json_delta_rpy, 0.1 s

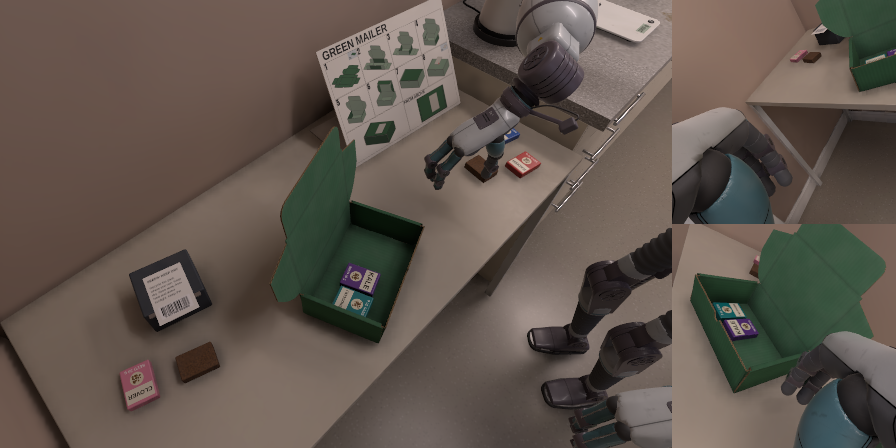R 601 -98 950, 1 -1 -100, 98 22 1, 92, tips 21 1 153, 30 114 155, 6 115 154. L 481 400 957, 7 0 -100, -99 -13 -7, 47, tips 21 -25 153, 30 -91 155, 6 -92 155. Base. Camera 870 528 1628, 0 -59 -81, -100 0 0

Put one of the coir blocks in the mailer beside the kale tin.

{"right": {"position": {"x": -13.4, "y": -17.2, "z": -1.0}, "rotation": {"roll": -0.3, "pitch": 0.0, "yaw": 2.6}}, "left": {"grip": 0.40}}
